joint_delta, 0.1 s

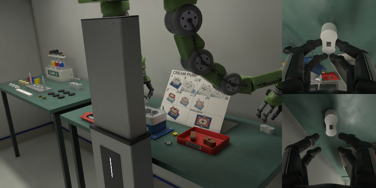R joints 28 19 21 56 158 125 -54, 544 -340 924, 9 36 -93, -97 25 0, 40, tips 18 -28 147, 18 28 147, -18 28 147, -18 -28 147. L joints 36 -4 61 33 139 140 -109, 417 377 932, -13 -35 -93, 93 -36 1, 22, tips 19 18 146, 18 -20 146, -18 -10 144, -18 9 143. Torso joints 841. Base. Camera -757 -859 1465, 65 71 -29, 72 -69 -7

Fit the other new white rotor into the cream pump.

R501498501501499501499501t500500500i500500500m500500500r500500500 L500497503501499501499485t500493498i501510497m500501500r500501500 B506497500
